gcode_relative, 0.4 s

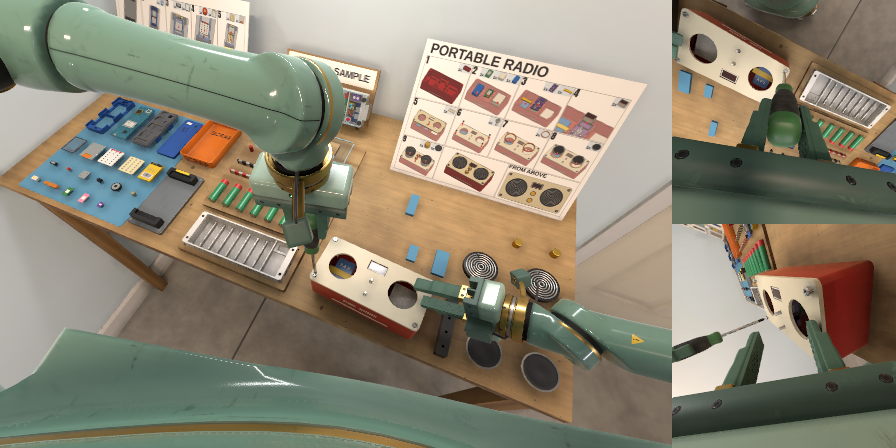R 320 -109 104, 27 87 -42, -13 -40 -91, 49. L 334 90 247, 1 0 -100, 2 100 0, 29. Base. Camera 108 12 639, 52 9 -85, 17 -99 0

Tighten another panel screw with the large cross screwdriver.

T1 G91 G1 X0.0 Y0.0 Z0.0 A0.0 B0.0 C0.0 S50.5
T2 G91 G1 X-0.8 Y-0.3 Z-1.2 A0.0 B0.0 C45.9 S19.4
